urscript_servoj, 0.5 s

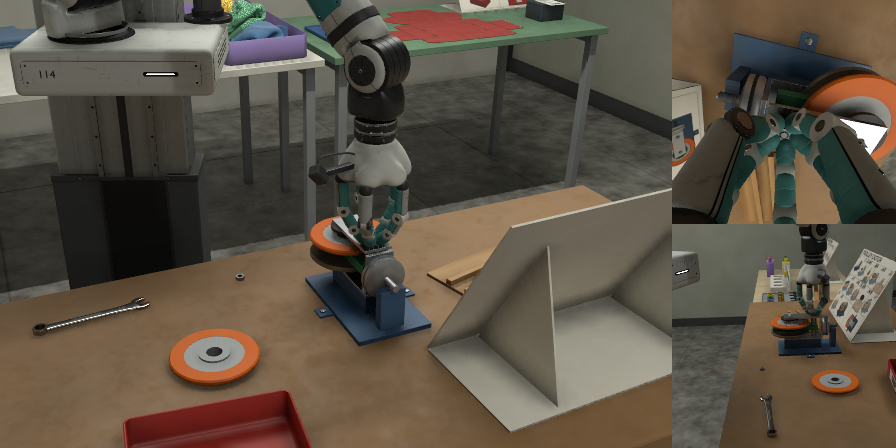R joints -53 46 93 0 41 -108, 405 467 131, 0 0 -100, -95 32 0, 10, tips 0 -13 146, 12 -3 148, 8 11 147, -6 11 147, -12 -3 146. Torso joints 861. Camera 1439 381 664, -89 3 -45, 3 100 1
servoj([-0.9336, 0.8087, 1.6172, 0.0005, 0.7097, -1.8869])
rq_move(239)
set_thumb([0.000, -0.013, 0.146])
set_index([0.012, -0.003, 0.148])
set_middle([0.008, 0.011, 0.147])
set_ring([-0.006, 0.011, 0.147])
set_little([-0.012, -0.003, 0.146])
set_torso([0.861])

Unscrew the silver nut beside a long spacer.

servoj([-0.9331, 0.8125, 1.6085, 0.0004, 0.7171, -2.7572])
rq_move(255)
set_thumb([0.001, -0.007, 0.143])
set_index([-0.003, 0.001, 0.139])
set_middle([0.004, 0.005, 0.143])
set_ring([0.001, 0.002, 0.140])
set_little([-0.003, -0.001, 0.142])
